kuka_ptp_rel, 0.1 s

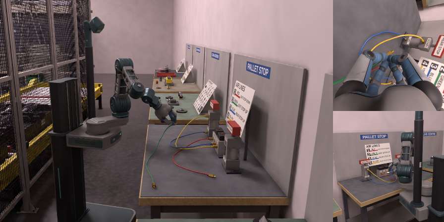R joints -49 94 8 128 -55 31 -9, 530 108 148, 47 52 -71, 87 -15 47, 6, tips 0 -15 157, 6 0 156, 0 10 158, -9 0 158. Torso joints 578. Base. Camera 891 -1670 670, -21 95 -24, 97 22 1

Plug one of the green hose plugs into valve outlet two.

PTP_REL {A1 -0.06, A2 -2.45, A3 1.02, A4 -1.66, A5 3.24, A6 -2.68, A7 3.71}
GRIP(0.0)
